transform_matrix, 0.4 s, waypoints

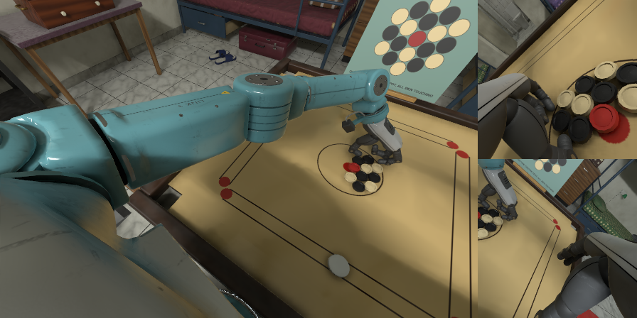R 526 -212 870, 0 0 -100, 100 0 0, 96, tips 15 -12 123, 21 106 124, 4 106 125. L 706 -4 696, 0 0 -100, -26 97 0, 25, tips 16 -19 107, 16 -75 107, 6 -43 74. Camera 221 49 1144, 44 40 -81, 67 -74 0
right matrix: 0.000 1.000 0.000 0.526 1.000 0.000 0.000 -0.212 0.000 0.000 -1.000 0.870; gripper: 0.096; thumb: 0.015 -0.012 0.123; index: 0.021 0.106 0.124; middle: 0.004 0.106 0.125
left matrix: -0.965 -0.261 -0.002 0.706 -0.261 0.965 0.002 -0.004 0.001 0.002 -1.000 0.696; gripper: 0.025; thumb: 0.016 -0.019 0.107; index: 0.016 -0.075 0.107; middle: 0.006 -0.043 0.074

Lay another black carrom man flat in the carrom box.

left matrix: -0.965 -0.261 -0.002 0.703 -0.261 0.965 0.002 -0.004 0.001 0.002 -1.000 0.695
